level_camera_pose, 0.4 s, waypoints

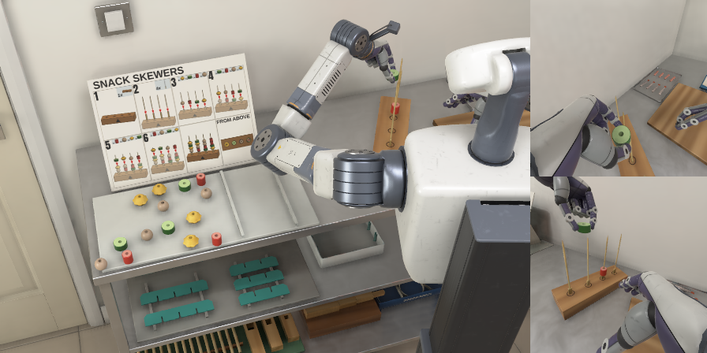R 497 1108 1365, -48 88 -2, -30 -14 94, 96, tips 15 -12 123, 21 106 124, 4 106 125, -13 107 122, -28 104 102. L 321 1017 1445, 49 86 -10, -21 0 -98, 15, tips 15 -26 124, 15 -68 125, 7 -44 65, -10 -42 58, -22 -41 52. Base. Camera 1261, -1 69 72, 100 1 0
R624777591452588498470486594096t500500500i500500500m500500500r500500500l500500500 L580754611549586490479500402015t500500500i500500500m500500500r500500500l500500500 B500500500

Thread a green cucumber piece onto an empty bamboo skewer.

L584755611549586490479501402000t501493498i501506499l501500500
